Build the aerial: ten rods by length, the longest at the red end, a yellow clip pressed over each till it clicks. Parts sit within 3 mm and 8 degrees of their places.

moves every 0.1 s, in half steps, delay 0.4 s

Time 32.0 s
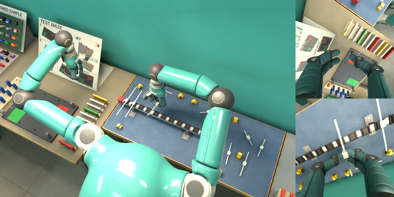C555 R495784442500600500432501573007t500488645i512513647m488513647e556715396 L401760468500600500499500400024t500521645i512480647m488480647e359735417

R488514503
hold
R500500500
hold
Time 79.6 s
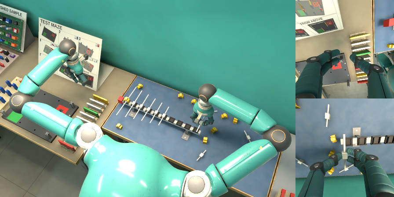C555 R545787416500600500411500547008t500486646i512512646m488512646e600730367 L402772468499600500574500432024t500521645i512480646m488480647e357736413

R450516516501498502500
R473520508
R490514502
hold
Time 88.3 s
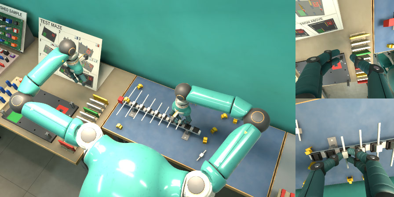C555 R524793421500600500418500557007t500488645i512513646m488512646e588730383 L402772468500600500574500432024t500521645i512480646m488480647e357736413

Rt500494500i500507501m500507501
Ri500507501m500507501
Ri500501500m500507501
Rm500507501
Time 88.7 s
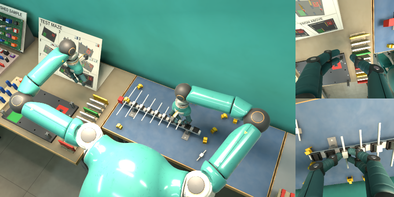C555 R524793421500600500418500557012t500485645i512515646m488514646e588731383 L402772468500600500574500432024t500521645i512480646m488480647e357736413

hold
Rm500505502
Rm500501501
Rm500498500
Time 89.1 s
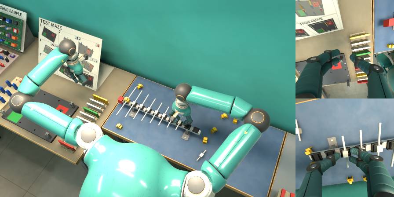C555 R524793421500600500418500557022t500480645i512521647m488518646e588731383 L402772468500600500574500432024t500521645i512480646m488480647e357736413

Rm500496499
R500496500
R500480500
R503464501t500499500i500501500m500501500
R523464496m500501500e510478478
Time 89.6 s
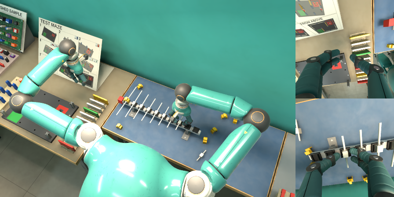C555 R524793421500600500418500557024t500480645i512520646m488522647e588731383 L402772468500600500574500432024t500521645i512480646m488480647e357736413

R549474491500498500500
R581490485500490500500
R605506481500480500500
R617516478499470498500
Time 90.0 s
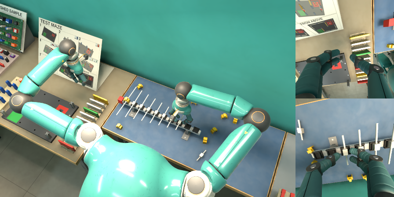C555 R525789421500600500418500557022t500480645i512520646m488519646e588729383 L402772468500600500574500432024t500521645i512480646m488480647e357736413

R619520477501462497500e551520413
R620522479502458499500e543516410
R618524480500456500500
R618526480499454498500
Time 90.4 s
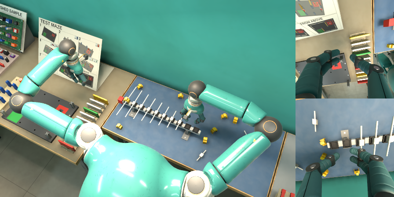C555 R540787418500600500414499551024t500479645i512520646m488520646e598729371 L402772468500600500574500432024t500521645i512480646m488480647e357736413

R617526478499454498500
R615526479501456497500
R614526479501456497500
R599524482499460498500e506506455
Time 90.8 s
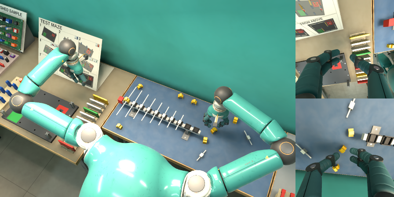C555 R566791413499600501403499523024t500479645i512520646m488520646e608734352 L402772468500600500574500432024t500521645i512480646m488480647e357736413

R581522485499466498500e503500468
R557518490501476497500
R536516492501488497500
R516508497500496500500
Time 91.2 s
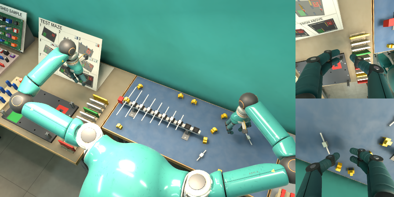C555 R591797409500600500400500490024t500479645i512520646m488520646e612738338 L402772468500600500574500432024t500521645i512480646m488480647e357736413

R504502500
hold
hold
R501514502
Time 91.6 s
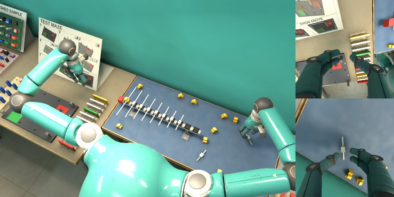C555 R604801406500600500404500472024t500479645i512520646m488520646e612739333 L402772468500600500574500432024t500521645i512480646m488480647e357736413

R499528503
R501534502
R500530500
R500524500
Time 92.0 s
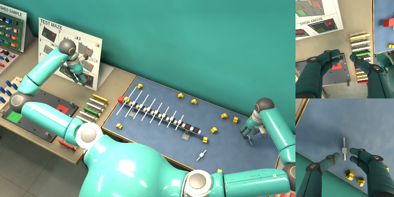C555 R605801407500600500404500472024t500479645i512520646m488520646e613739333 L402772468500600500574500432024t500521645i512480646m488480647e357736413

R498518501t500504500i500496500m500496500
R500512500t500505500i500495500m500495500
Rt500505500
Rt500505500i500495500m500495500
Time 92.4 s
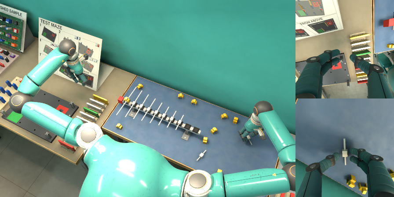C555 R605808407500600500404500472024t500479645i512520646m488520646e613741334 L402772468500600500574500432024t500521645i512480646m488480647e357736413

Rt500505500i500495500m500495500
Rt500505500i500495500m500495500
Rt500503500i500495500m500495500
Rt500503499i500499500m500499500
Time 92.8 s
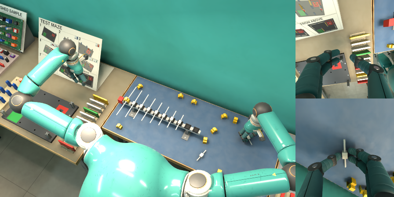C555 R605810407500600500404500472016t500483646i512516646m488516646e613741334 L402772468500600500574500432024t500521645i512480646m488480647e357736413

Rt500506497i500497498m500497498
R498502501t500509496i500495497m500495497
R492488501t500510496i500494497m500494497
R484472503500502500500
R458460510500510500500m500494498
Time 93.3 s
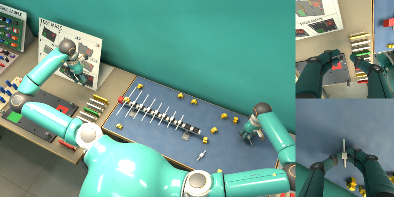C555 R605810407500600500404500472010t500485646i512512647m488512647e613741334 L402772468500600500574500432024t500521645i512480646m488480647e357736413

R429456519500516500500t500508497i500493498
R407456527500526500500e492484545
R394458528500534500500e488480556
R387462527498536501500e485480564
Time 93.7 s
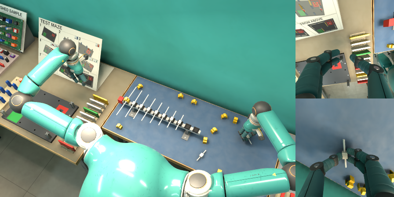C555 R603807407500600500404500473008t500487645i512513646m488512646e613741334 L402772468499600500574500432024t500521645i512480646m488480647e357736413

R384464524499538503500
R385468521501538502500
R386470519500538500500
R381472514498538501500
